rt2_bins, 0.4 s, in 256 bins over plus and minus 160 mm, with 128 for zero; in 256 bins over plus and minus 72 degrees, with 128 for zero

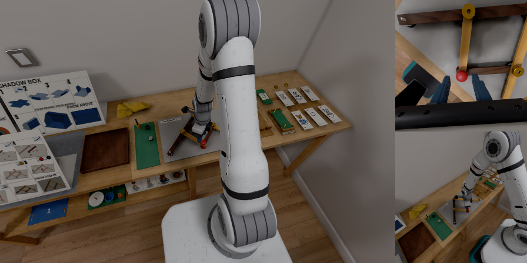R 476 -7 98, 0 0 -100, 78 -62 0, 41. Base. Head -14 53. Camera -5 132 803, 58 -14 -80, -24 -97 0

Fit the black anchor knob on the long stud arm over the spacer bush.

0 156 169 136 128 128 133 160 128 128 128 128 128
